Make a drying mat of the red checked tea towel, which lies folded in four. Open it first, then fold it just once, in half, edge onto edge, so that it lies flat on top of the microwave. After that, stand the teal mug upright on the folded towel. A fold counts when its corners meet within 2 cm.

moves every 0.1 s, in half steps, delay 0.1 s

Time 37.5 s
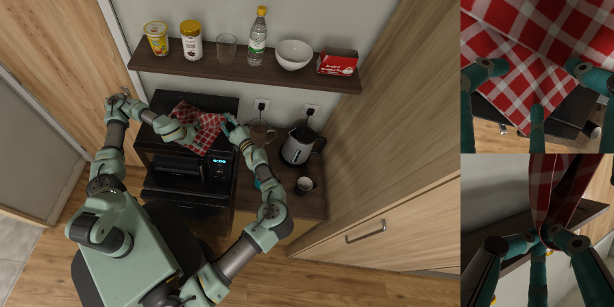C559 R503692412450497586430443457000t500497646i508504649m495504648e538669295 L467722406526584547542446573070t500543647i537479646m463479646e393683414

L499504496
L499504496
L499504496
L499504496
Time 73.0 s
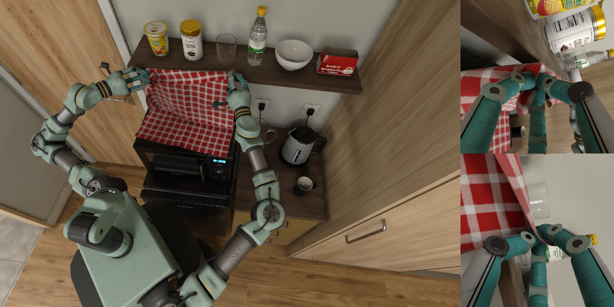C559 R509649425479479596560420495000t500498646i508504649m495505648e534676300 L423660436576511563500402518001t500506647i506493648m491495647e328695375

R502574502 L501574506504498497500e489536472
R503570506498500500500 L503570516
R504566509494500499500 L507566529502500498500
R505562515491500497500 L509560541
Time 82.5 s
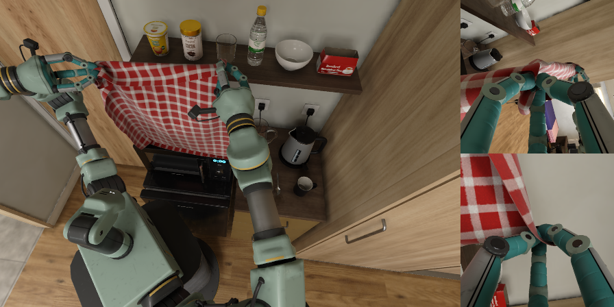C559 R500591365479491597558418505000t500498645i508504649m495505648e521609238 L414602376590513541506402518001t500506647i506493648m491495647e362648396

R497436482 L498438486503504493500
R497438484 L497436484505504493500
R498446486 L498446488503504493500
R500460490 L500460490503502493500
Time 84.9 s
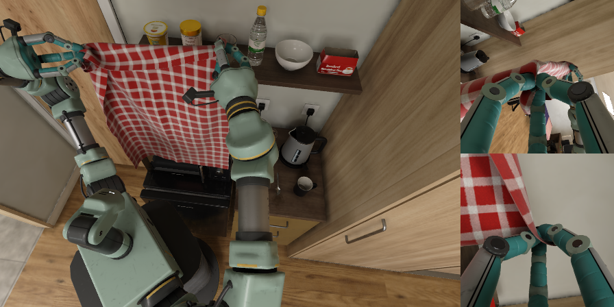C559 R500577362479491597557418505000t500498645i508504649m495505648e507601236 L414589374592507538501401515001t500506647i506493648m491495647e365639393

hold
hold
hold
hold
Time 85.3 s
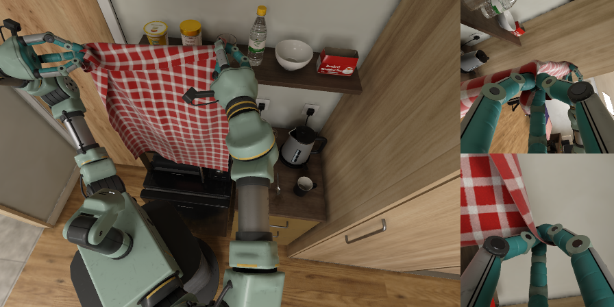C559 R500577362479491597557418505000t500498645i508504649m495505648e507601236 L414589374592507538501401515001t500506647i506493648m491495647e365639393

hold
hold
hold
hold
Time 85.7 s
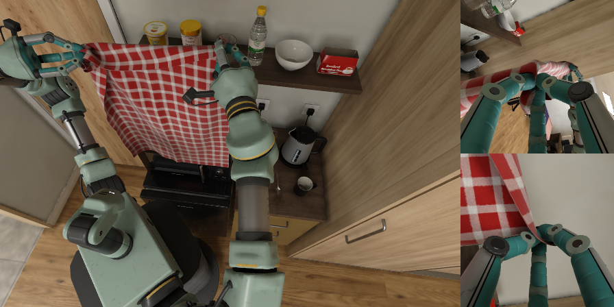C559 R500577362479491597557418505000t500498645i508504649m495505648e507601236 L414589374592507538501401515001t500506647i506493648m491495647e365639393

hold
hold
hold
hold
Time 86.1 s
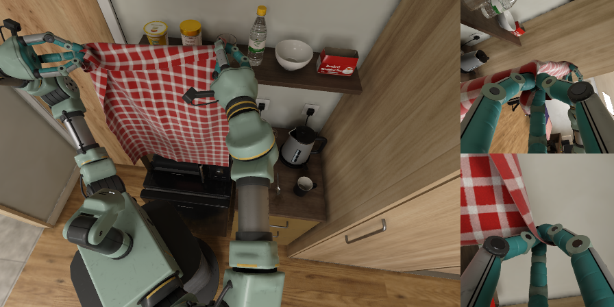C559 R500577362479491597557418505000t500498645i508504649m495505648e507601236 L414589374592507538501401515001t500506647i506493648m491495647e365639393

hold
hold
hold
hold
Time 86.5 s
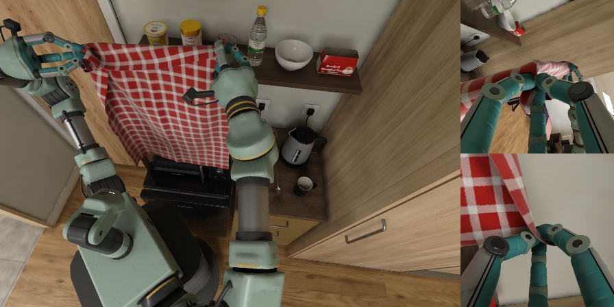C559 R500577362479491597557418505000t500498645i508504649m495505648e507601236 L414589374592507538501401515001t500506647i506493648m491495647e365639393

hold
hold
hold
hold
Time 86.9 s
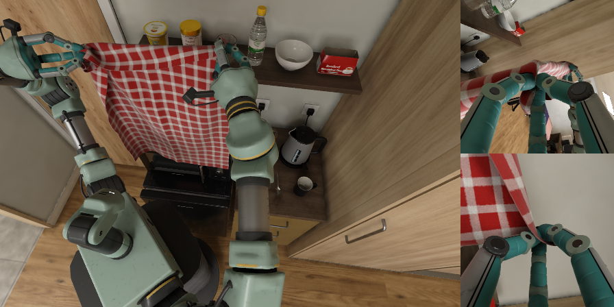C559 R500577362479491597557418505000t500498645i508504649m495505648e507601236 L414589374592507538501401515001t500506647i506493648m491495647e365639393

hold
hold
hold
hold
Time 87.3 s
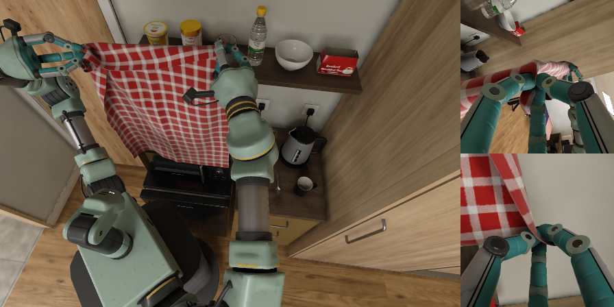C559 R500577362479491597557418505000t500498645i508504649m495505648e507601236 L414589374592507538501401515001t500506647i506493648m491495647e365639393

hold
hold
hold
hold
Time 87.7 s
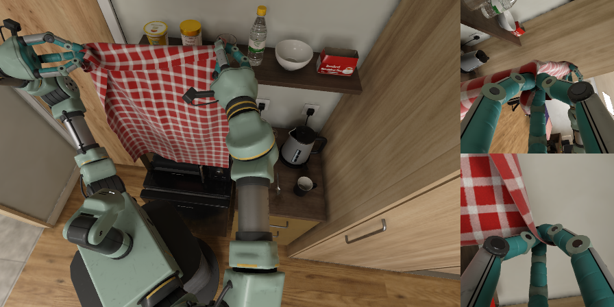C559 R500577362479491597557418505000t500498645i508504649m495505648e507601236 L414589374592507538501401515001t500506647i506493648m491495647e365639393

hold
hold
hold
hold
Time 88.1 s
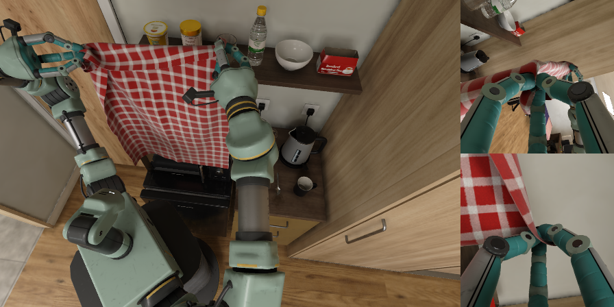C559 R500577362479491597557418505000t500498645i508504649m495505648e507601236 L414589374592507538501401515001t500506647i506493648m491495647e365639393

R499512496 L499512496500500502500
R499528496 L499528496499498504500
R499550496 L499550496497498507500
R502562498 L502562498495496509500
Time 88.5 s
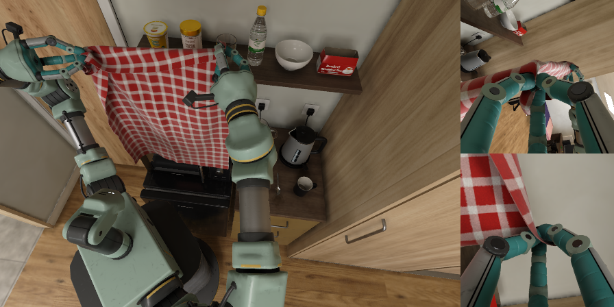C559 R500580362479491597558418505000t500498645i508504649m495505648e509602236 L414592374592508538502401516001t500506647i506493648m491495647e364640394

R503568508500500502500 L503566508495494509500
R503566520 L503564520497494509500
R505554538 L505552538497494509500
R505542552502500500500 L505542552497494507500
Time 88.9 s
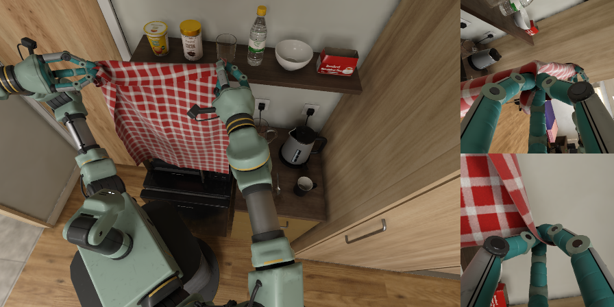C559 R500592364479491597558419505000t500498645i508504649m495505648e520609237 L414603376590513541506402518001t500506647i506493648m491495647e362647396

R505534564 L507532560499494504500
R506530566 L507530564498492502500
R508528566502500502500 L507526564498492502500
R509524563 L509524563498492502500
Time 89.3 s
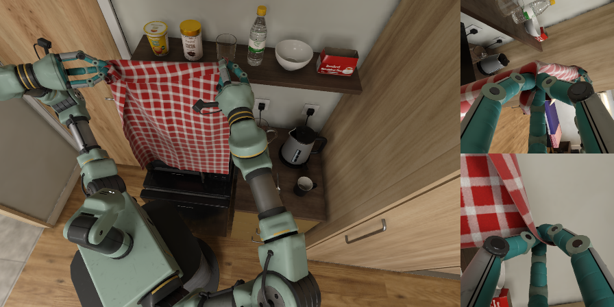C559 R501598376479491597558419505000t500498645i508504649m495505648e527615248 L416610387588516544508402520001t500506647i506493648m491495647e359656399

R511522563504500501500 L509520563500494502500
R510518565 L510516565500494502500
R508514568504500501500 L508512568500494500500
R508512570504500501500 L508512570500494500500
